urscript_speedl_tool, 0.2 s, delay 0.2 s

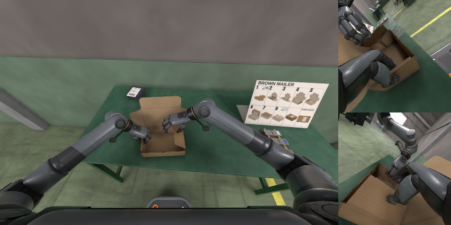R 17 520 327, -25 97 0, -97 -25 -3, 48, tips 17 13 124, 26 78 125, 6 78 124, -15 78 121. L -151 608 309, 0 100 0, -100 0 -1, 3, tips 17 -36 123, 24 -56 124, 6 -56 124, -13 -56 120. Base. Head 0 49. Camera 667, 0 75 66, 100 0 0

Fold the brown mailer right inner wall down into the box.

speedl(in_tool([-0.001, 0.003, 0.002, 0.02, 0.00, 0.00]), a=5) # right
rq_move(143) # right
set_thumb([0.000, 0.000, 0.000]) # right
set_index([0.000, 0.000, 0.000]) # right
set_middle([0.000, 0.000, 0.000]) # right
set_ring([0.000, 0.000, 0.000]) # right
speedl(in_tool([0.000, 0.000, 0.000, 0.00, 0.00, 0.00]), a=5) # left
rq_move(255) # left
set_thumb([0.000, 0.000, 0.000]) # left
set_index([0.000, 0.000, 0.000]) # left
set_middle([0.000, 0.000, 0.000]) # left
set_ring([0.000, 0.000, 0.000]) # left
set_base([0.000, 0.000, 0.00])
set_head([0.00, 0.00])
